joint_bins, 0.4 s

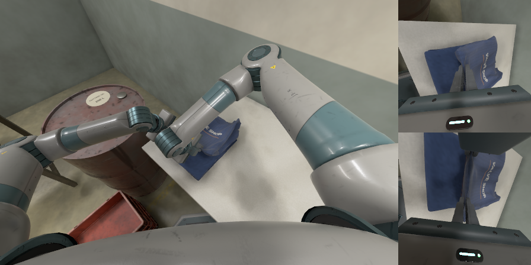R joints 86 1 -117 120 -115 100 -100, 458 -36 961, 38 -37 -85, 59 -61 53, 7. L joints 54 39 -76 123 44 -70 -54, 552 60 961, 36 -38 -85, 60 -60 53, 7. Torso joints 844. Base. Head -5 55. Camera 128 -4 1558, 57 -5 -82, -9 -100 0

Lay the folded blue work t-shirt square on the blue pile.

116 110 119 116 125 136 139 14 109 143 127 135 105 149 128 15 128 128 128 128 128 128
